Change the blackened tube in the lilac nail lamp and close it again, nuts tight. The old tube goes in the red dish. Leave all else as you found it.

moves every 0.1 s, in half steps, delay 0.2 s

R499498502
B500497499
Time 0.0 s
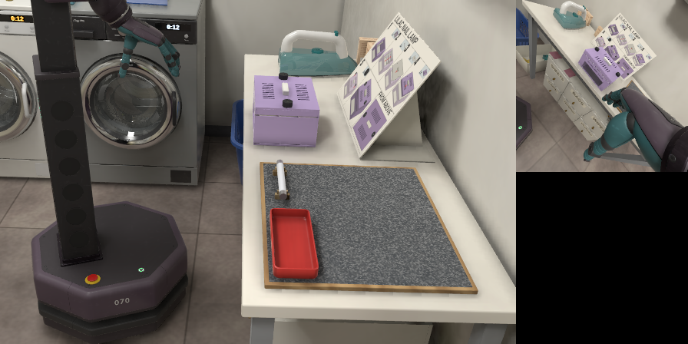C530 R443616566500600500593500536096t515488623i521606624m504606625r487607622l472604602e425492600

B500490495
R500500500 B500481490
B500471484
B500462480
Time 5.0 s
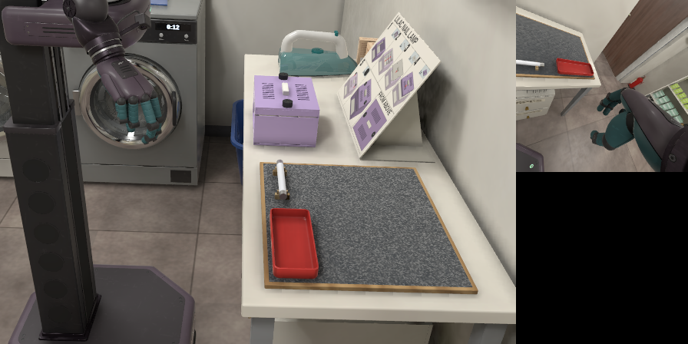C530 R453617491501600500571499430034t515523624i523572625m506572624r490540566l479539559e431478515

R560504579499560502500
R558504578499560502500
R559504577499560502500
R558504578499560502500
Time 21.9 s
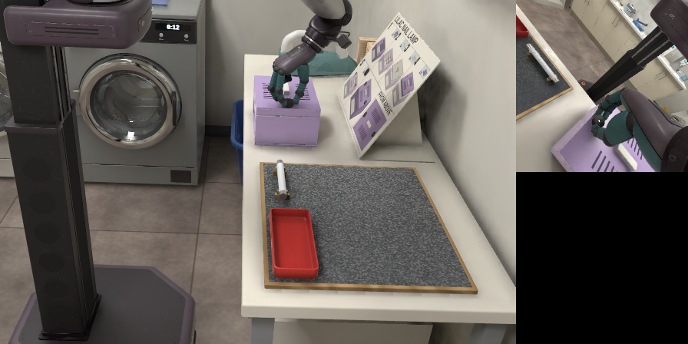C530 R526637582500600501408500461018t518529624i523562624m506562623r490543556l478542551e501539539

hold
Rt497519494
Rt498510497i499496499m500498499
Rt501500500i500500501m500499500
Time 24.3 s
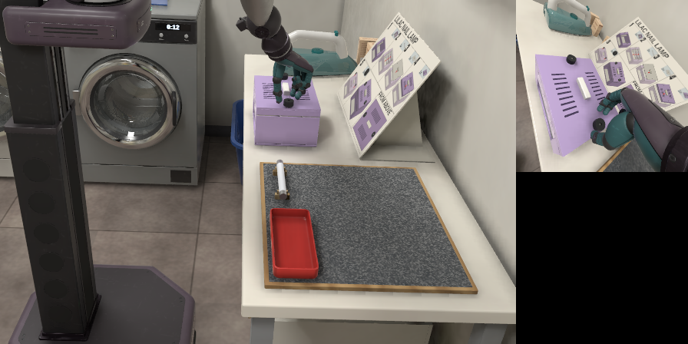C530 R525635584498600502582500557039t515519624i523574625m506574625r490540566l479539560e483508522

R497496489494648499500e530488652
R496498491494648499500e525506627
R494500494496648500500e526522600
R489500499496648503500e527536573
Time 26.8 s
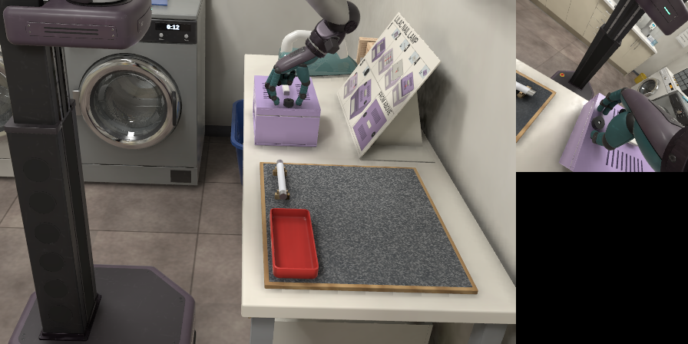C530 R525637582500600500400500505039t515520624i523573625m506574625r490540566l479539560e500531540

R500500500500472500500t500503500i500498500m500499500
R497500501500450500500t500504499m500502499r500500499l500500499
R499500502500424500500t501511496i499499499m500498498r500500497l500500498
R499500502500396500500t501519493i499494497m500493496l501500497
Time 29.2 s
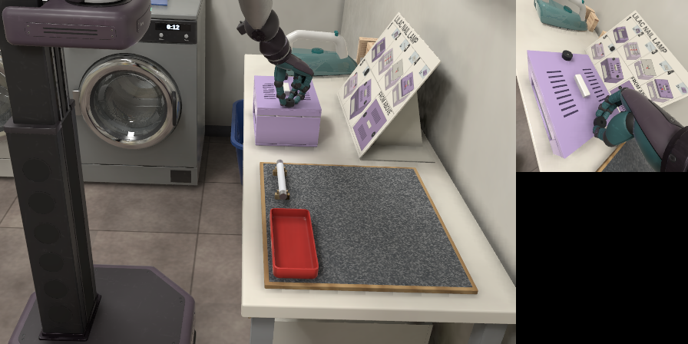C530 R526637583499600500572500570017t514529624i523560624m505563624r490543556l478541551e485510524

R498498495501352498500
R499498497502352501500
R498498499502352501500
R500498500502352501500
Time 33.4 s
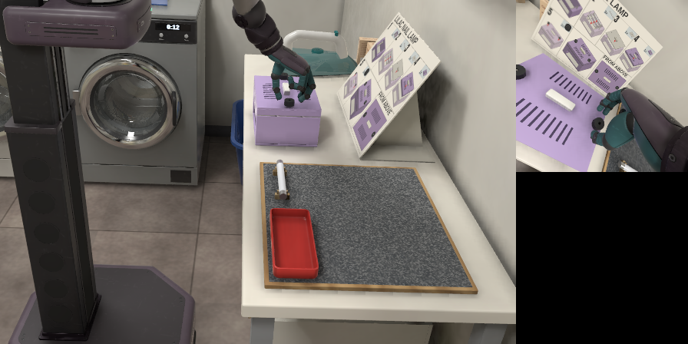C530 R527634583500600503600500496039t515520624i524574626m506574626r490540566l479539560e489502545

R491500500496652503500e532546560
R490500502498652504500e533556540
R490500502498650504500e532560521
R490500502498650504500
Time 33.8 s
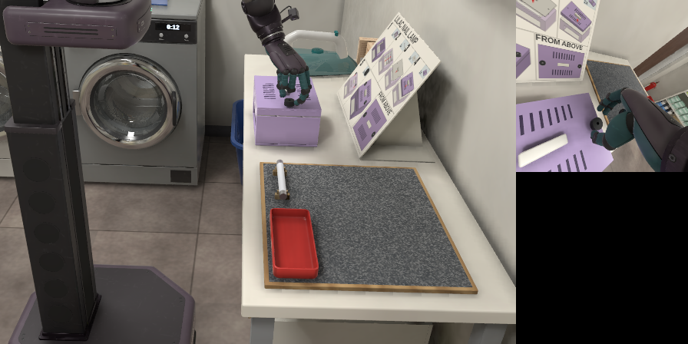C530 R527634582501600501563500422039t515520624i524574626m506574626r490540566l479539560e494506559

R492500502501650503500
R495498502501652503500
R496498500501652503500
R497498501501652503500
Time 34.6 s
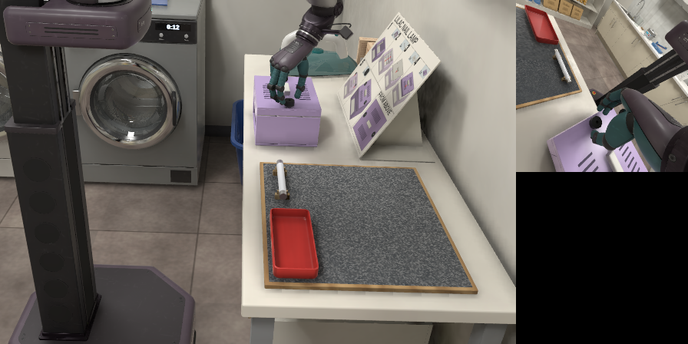C530 R526634582500600500415500448039t515520624i524574626m506574626r490540566l479539560e501524554

R499508497502570501500e492554417
R501506498502540501500e491534445
hold
hold
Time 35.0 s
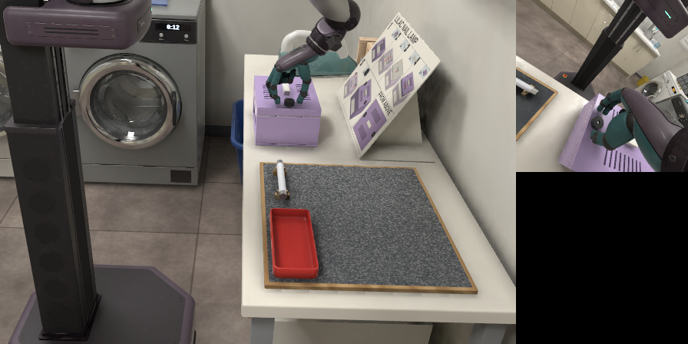C530 R526636582500600499400500505039t515520624i524574626m506574626r490540566l479539560e500532539

hold
R497498501
hold
Rt500512500i500488500m500487500
hold
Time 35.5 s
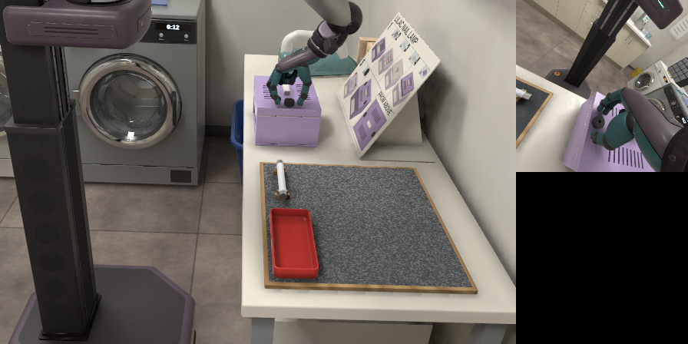C530 R526636582500600500401500514039t515520624i524574626m506574626r490540566l479539560e500534536

R498500499500494500500t500511500i500488499m500488499
R498500499500482500500t500500499i500496500m500497500
R496500500500462500500t501506498i499498499m500498498r500500499l500500499
R498500499500436500500t501514496i499495498m499494497r500500497l501500498
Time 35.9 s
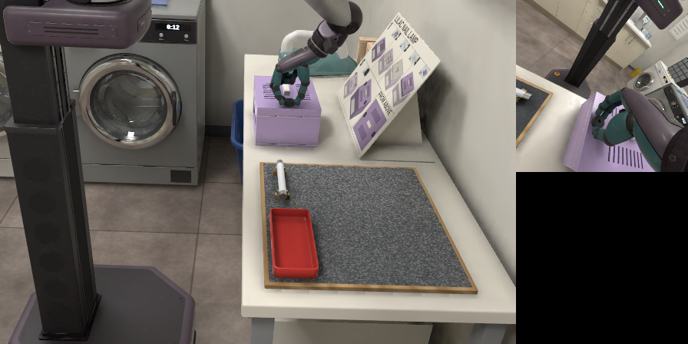C530 R526636582500600500401500513021t515527625i524563626m507563626r490540566l479539560e500534536

R498500499500408500500t501522493i498491497m499491496l501500497
R498500499500382500500r500500497
R497500501500364500500t500521493i499490497r500500497l501500497
R496500500500354500500r500500497
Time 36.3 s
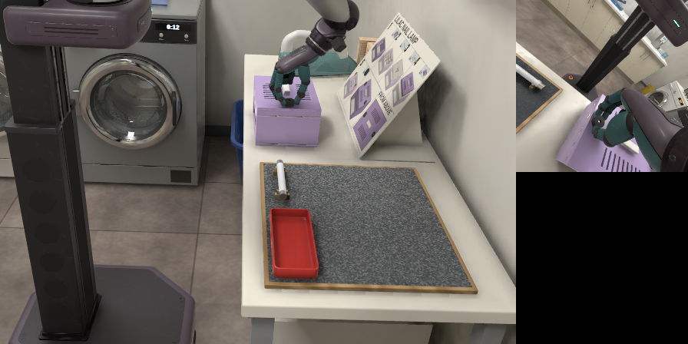C530 R526636582500600500402500482018t516528624i523562625m506561625r490540564l479539558e501534541

R497500501498350499500r500500497l500500498
R497498501498348499500r500500497l500500498
R497498501498348499500
R497498501500346500500t499520494r500501498l500501498
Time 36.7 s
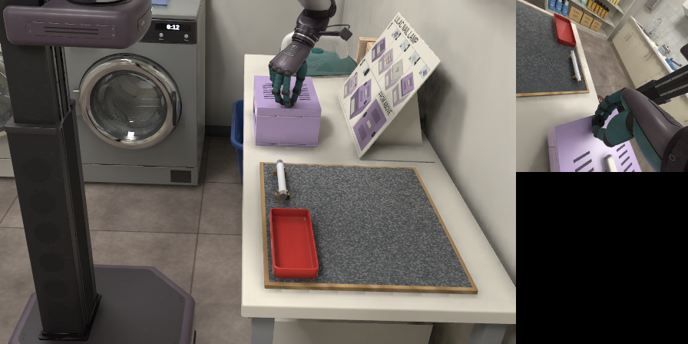C530 R526637582500600500442500418017t516529624i524562625m506561625r490540560l479539555e502528551

R497498501500346500500
R498498499500346500500
R497498501500348500500m500490496r499501499l500501499e469444465
R496500500500350500500
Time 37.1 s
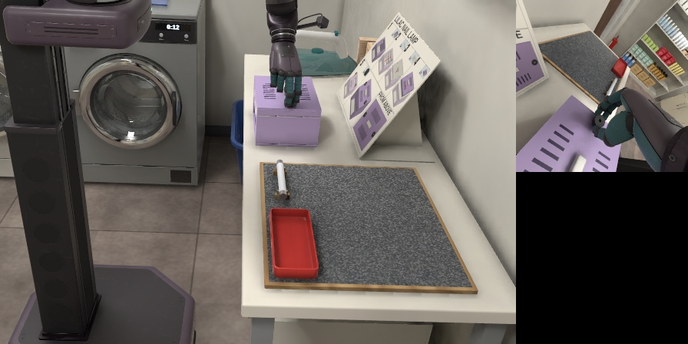C530 R527636582500600500524500403017t515529624i524562625m506562625r491541558l479540553e499519553

R496500500500350500500e464458431
R496500500500348500500t502521493m500491496r500501499l500501499
R496500500500348500500e456480395
R496498500500348500500
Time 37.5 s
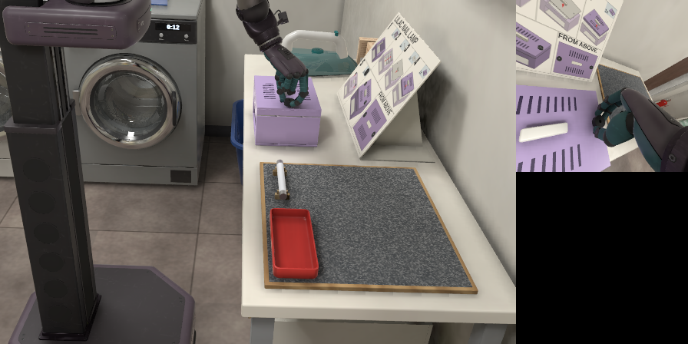C530 R527636582500600500589500454017t514529624i524561625m506561625r490541557l478541552e494510546

R495498502501348498500
R495498502503348499500
R496498500501348498500t504521493i498493497r500501499
R495498497501350498500e466598380
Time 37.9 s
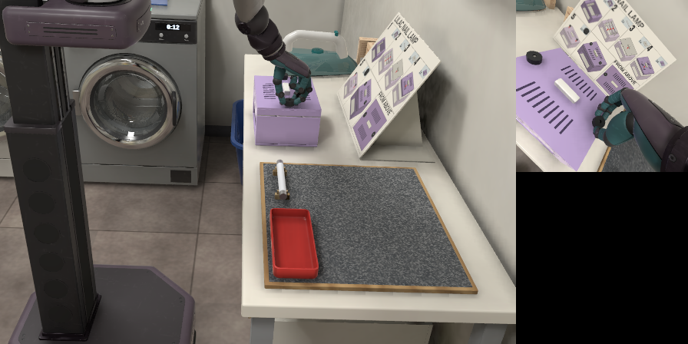C530 R527636583499600500593501537017t513528624i524560625m506561625r490542556l478542551e487507530

R497498496501350498500
R497498496502350501500
R499498497502350501500
R498498499502350501500
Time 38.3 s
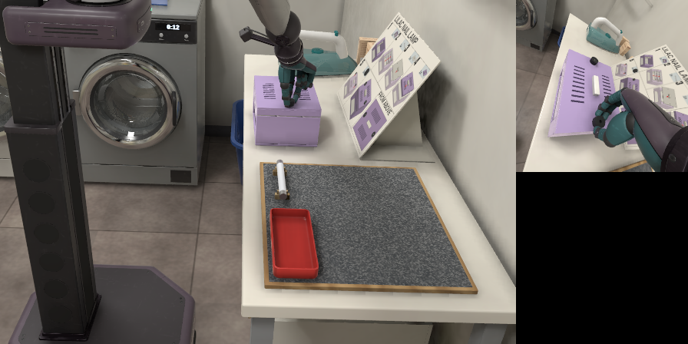C530 R526636582500600499533501595017t514528624i523560625m506561625r490543556l478542551e481520511

R498498499501350503500
R497498501501350503500
R497498501501348503500
R497498501499348502500
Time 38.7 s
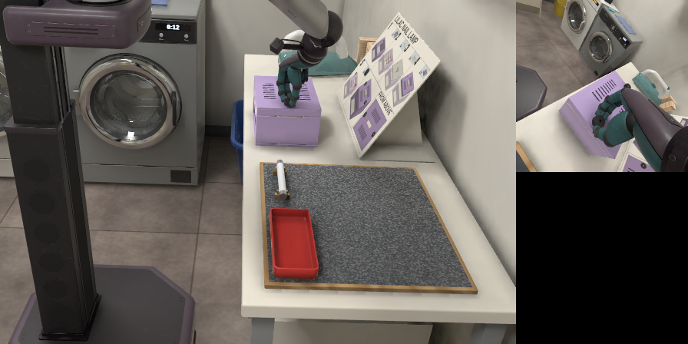C530 R526636582501600500450501587017t515529624i524561625m506561625r490543555l478542551e488534513

R497498501499348502500
R497498501497350501500
R497498501497360501500e529494590
R498496499497380501500
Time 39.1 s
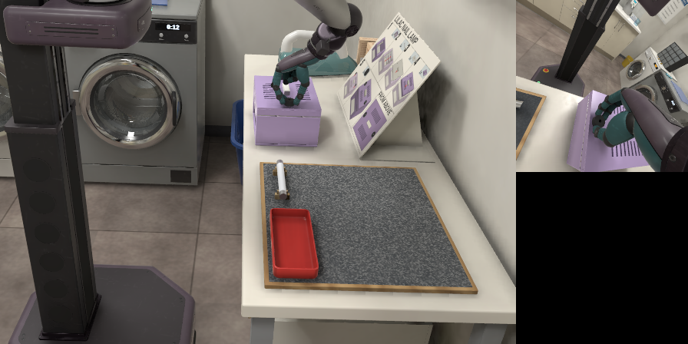C530 R526636582501600501402501519017t515529624i524561625m506561625r490543555l478542551e498538530

R500496500499412502500
R499492502499448502500
R499486502t501517495m500493498
R497478501t501514496i499493498m500494498
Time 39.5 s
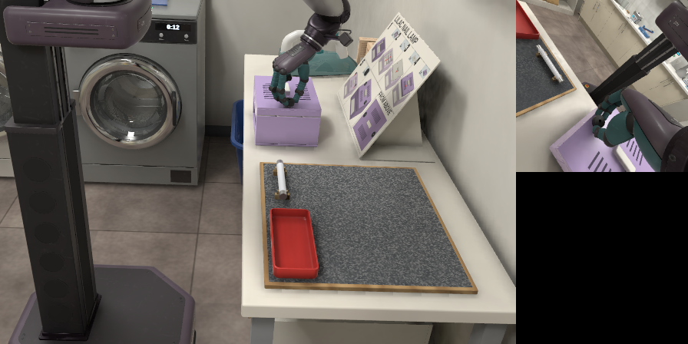C530 R526636582500600500413500451017t515529624i524562625m506561625r490543555l478542551e502536542

R497470501
R496460500
R498456499
R498458499
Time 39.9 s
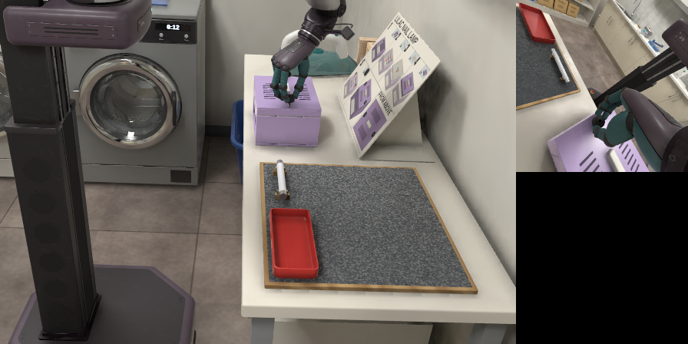C530 R526633582499600500418499442018t515529624i524562625m506562625r490543555l478542551e502534544

R498468499
hold
hold
hold
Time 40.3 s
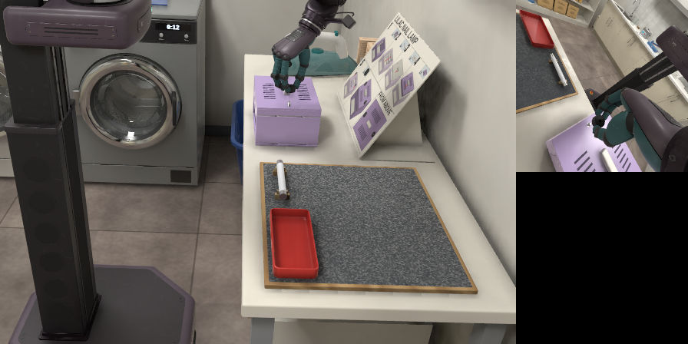C530 R526627582500600500418500442018t515529624i524562625m506562625r490543555l478542551e501529543

hold
R499498493500512500500
R501498485500526500500
R505498469500554500500e492512460
R508498455500580500500e486518438
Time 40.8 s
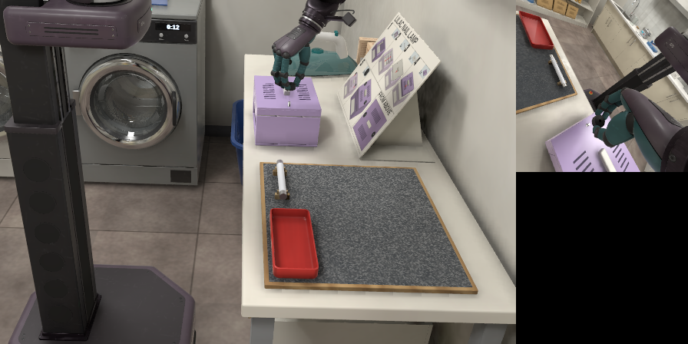C530 R526626582499600500418499443018t515529624i524562625m506562625r490543555l478542551e501529543

R511498440501606498500
R513500430500626500500
R515502424500638500500t500515496i498492498m500493497
R516508423500642500500t501517495i498491497m500492496
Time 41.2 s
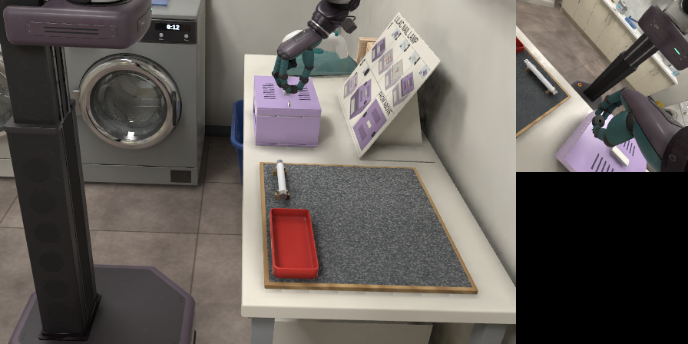C530 R528626576500600500402500479018t515529624i524562625m506562625r490543555l478542551e498530534

R517516425500644500500t501519494i498490497m500491496e429506383
R514524426500644500500t502520494
R515534429503646499500m500491496
R514540431501646498500
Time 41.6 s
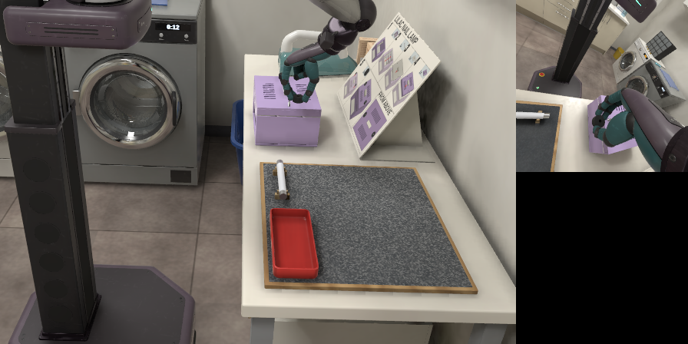C530 R531627564500600499416500554017t515529624i524561625m506561625r490543555l478542551e489531517

R515544433501646498500
R513544437501646498500
R512544439501646498500
R512544439501646498500
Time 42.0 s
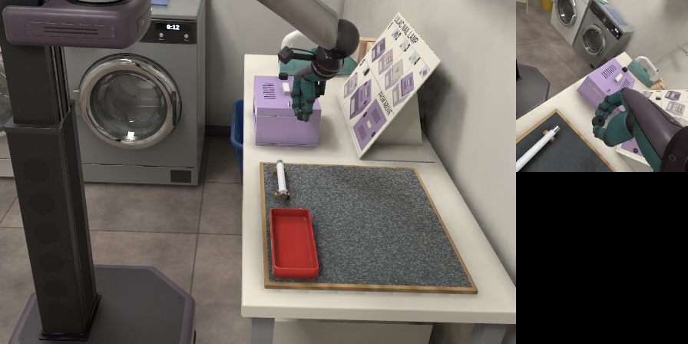C530 R533633553499600500482500598017t515529624i524562625m506562625r490543555l478542551e476530501

R512544439499644497500
R511546438499644497500
R509548441499642497500
R508552443498634499500
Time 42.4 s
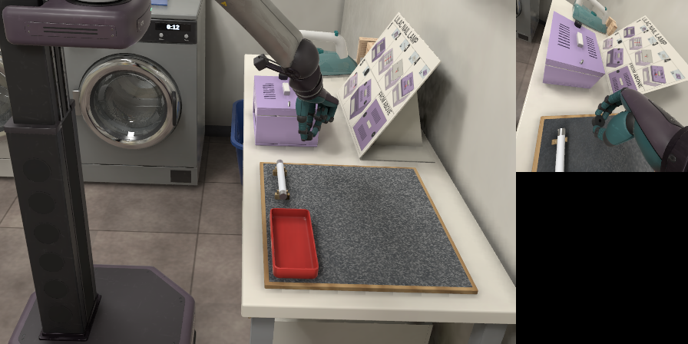C530 R536641543499600500560500580017t515529624i524562625m506562625r490543555l478542551e466526494

R506562455496604498500
R504572468496570500500e545544522
R498568483496536500500
R497556494
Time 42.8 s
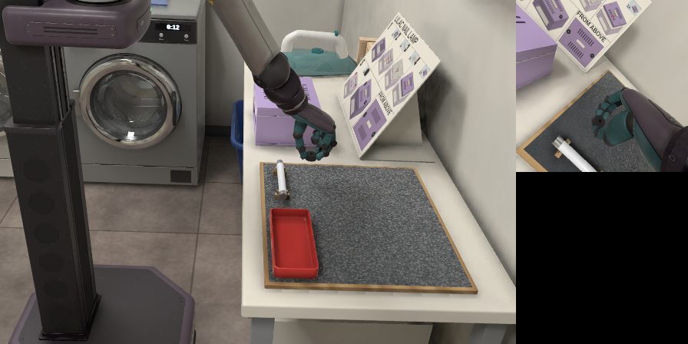C530 R538649534500600502598500518017t515529624i524562625m506562625r490543555l478542551e471524499

R497540501
R496528503t501513497i498492498m500494498
R499518502
hold
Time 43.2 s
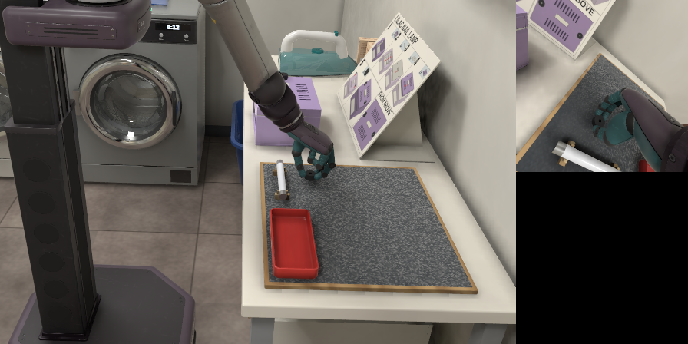C530 R538659531500600500600500502017t515529624i524562625m506562625r490543555l478542551e475532499

R499504502t501514496
hold
hold
Rt501512497i499494498m500495498
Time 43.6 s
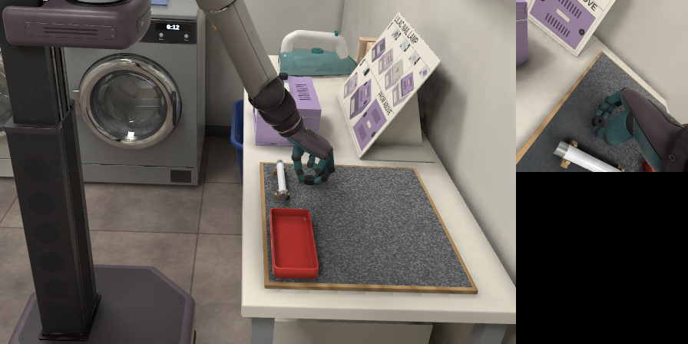C530 R538662531500600500600500502018t515529624i523561625m506561625r490543555l478542551e475534499

Rt500504499i500498499m500498499
Rt500499500i500501500m500501500
Rt500497500i500503500m500503500
Rt500495500i500505500m500505500
Rt500490500i500513500m500513500r500498504l500499504
R497500501t501489500i500514500m500511500r500499503l500499503
Rt501490500i500513500m500506500r500498507l501498506
Rt501496500i500508500m500501500r500499504l500500503
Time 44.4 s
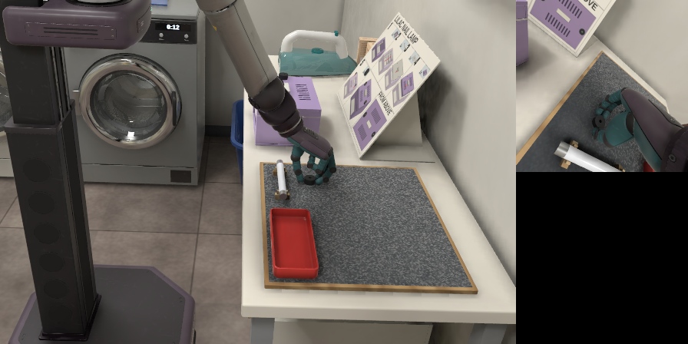C530 R538662531500600500600500502029t514523624i524567625m506568625r490542556l478541551e475535499

Rt500503500l500500503
R500498500r500500502l500500502
R500486500i500501500r500500502
R500470500t500507499i500498500m500497499r500500503l501499502
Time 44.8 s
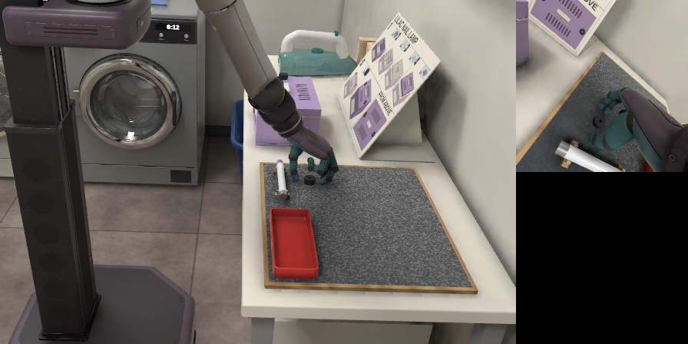C530 R538662531500600500600500502046t515516624i523579625m506574625r490540562l478540557e475535499

R499440502500502500500t501514497i500492499m500493498r500500499l501500499
R499414506501506498500t502521495i499488499m500490497r500500497l501501497
R496396529501524498500t500498501i500500501m500502501r500500501l500500501
R490390556500546500500t499488503i500502501m500507502r500500502l500500502e525386586
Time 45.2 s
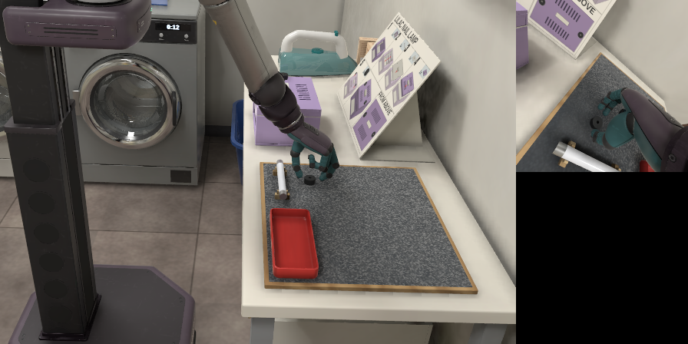C530 R538658531500600500600500502034t515524623i523577625m506571624r490540565l479539559e475531500

R488398591500578500500l500499503
R484408616500602500500r500500502
R479420638499620502500t500498500r500500501e573440666
R472428650499630502500e570472662
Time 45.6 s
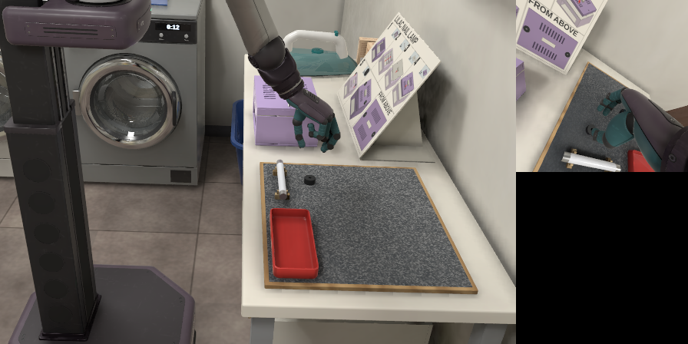C530 R538641539501600501598499480037t515522625i523574626m506574625r490540565l479540559e478513511

R465444663498636504500e572510654
R461458674500640504500
R459474682500642504500
R459486687500642504500
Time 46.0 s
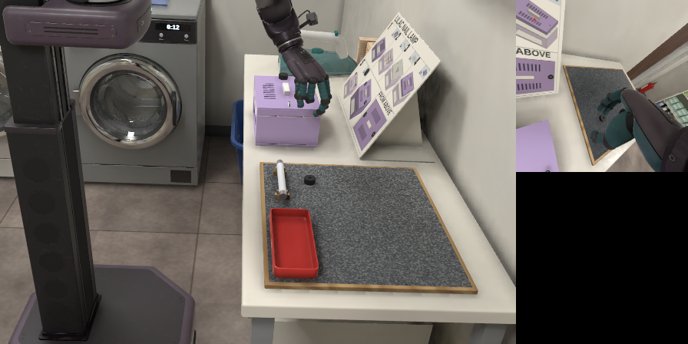C530 R536629561503600501562499421039t515520625i523574625m506574625r490540566l479539560e489506536

R459494687502642505500
R463496684502642505500
R464496678502638505500
R466496670501634503500
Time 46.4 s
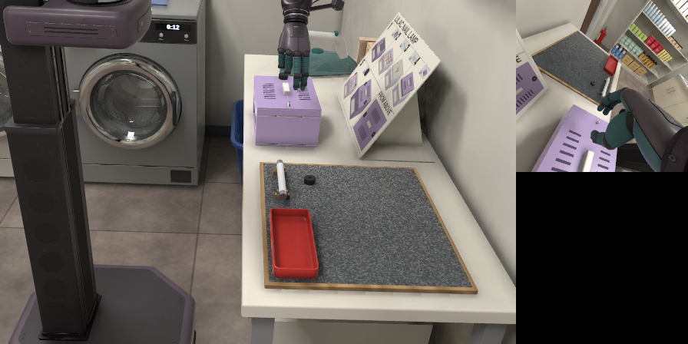C530 R531626590502600500487500401039t515520625i523574625m506574625r490540566l479539560e499517559

R471500648501618503500
R475506623501600503500
R483518584501570503500
R489528546502540501500
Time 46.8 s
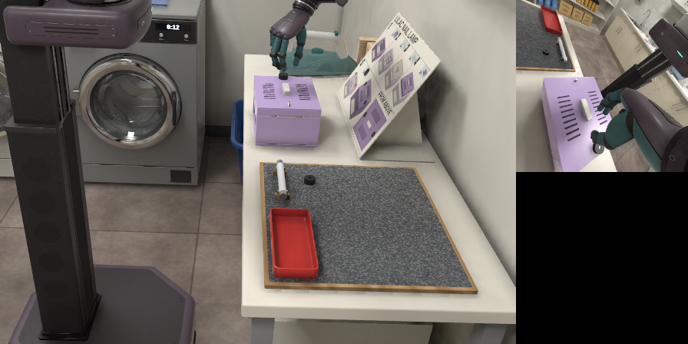C530 R526625618501600500423500436039t515520625i523574625m506574625r490540566l479539560e503531574

R495528518
hold
hold
hold
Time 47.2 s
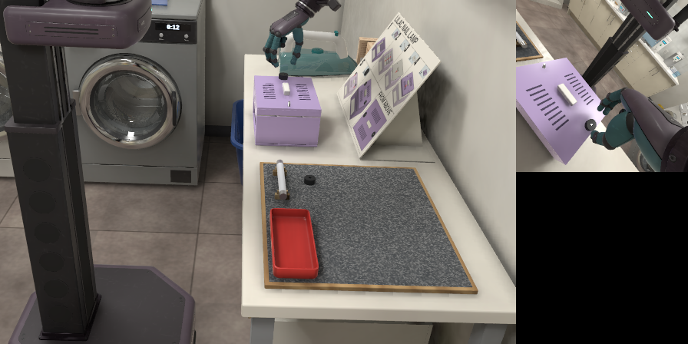C530 R524629629500600499408500462039t515520625i523574625m506574625r490540566l479539560e504538579

hold
R499508497
R500518496
R498528495
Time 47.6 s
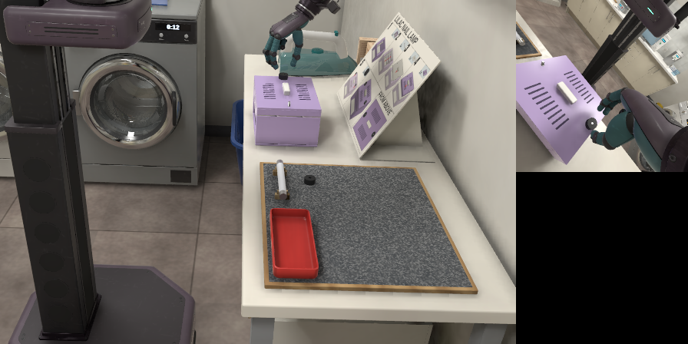C530 R524630629500600500407500462039t515520625i523574625m506574625r490540566l479539560e504538579

R497534496
R497532496
R498526499
hold
